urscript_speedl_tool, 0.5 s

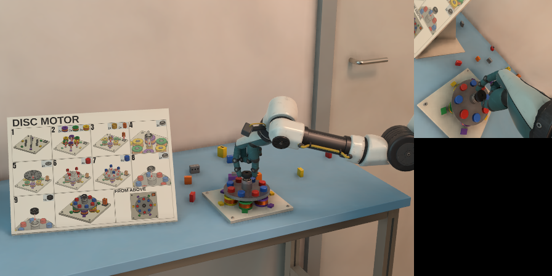R 105 689 1577, -2 100 1, -62 -2 78, 3, tips 0 35 124, 29 61 126, 7 45 69, -10 42 61, -21 41 56. Base. Camera 781, 0 35 94, 100 1 0

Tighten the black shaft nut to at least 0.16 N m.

speedl(in_tool([0.000, 0.000, 0.000, 0.00, 0.00, 0.00]), a=5)
rq_move(255)
set_thumb([0.015, -0.004, -0.003])
set_index([-0.015, 0.006, 0.001])
set_middle([0.000, 0.000, 0.000])
set_ring([0.000, 0.000, 0.000])
set_little([0.000, 0.000, 0.000])
set_base([0.000, 0.000, 0.000])
